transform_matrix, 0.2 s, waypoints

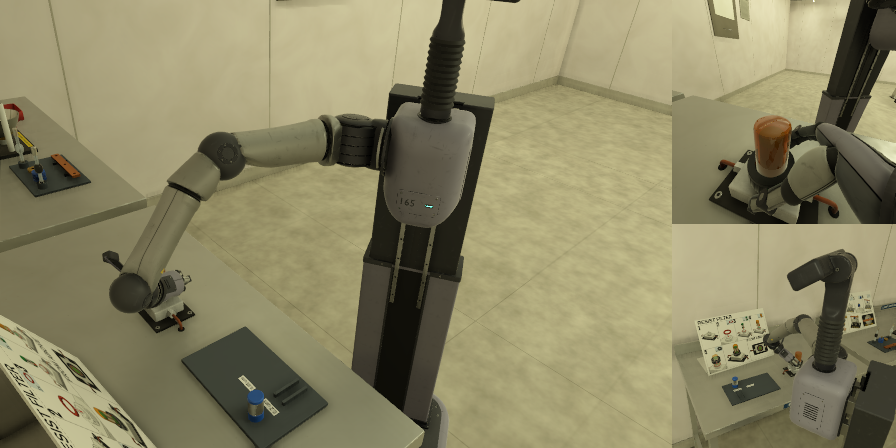R 326 -493 59, -39 -57 -72, -82 57 0, 76, tips 13 -5 104, 20 83 105, 5 83 105, -8 34 55. Base. Camera 1086 56 776, -83 -20 -52, -27 96 7
matrix: -0.410 -0.823 -0.394 0.326 -0.593 0.568 -0.570 -0.493 0.693 0.000 -0.721 0.059; gripper: 0.076; thumb: 0.013 -0.005 0.104; index: 0.020 0.083 0.105; middle: 0.005 0.083 0.105; ring: -0.008 0.034 0.055
base: 0.000 0.000 0.000

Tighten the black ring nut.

matrix: -0.409 -0.823 -0.394 0.336 -0.593 0.568 -0.570 -0.479 0.693 0.000 -0.721 0.079; index: 0.020 0.084 0.106; middle: 0.005 0.084 0.105
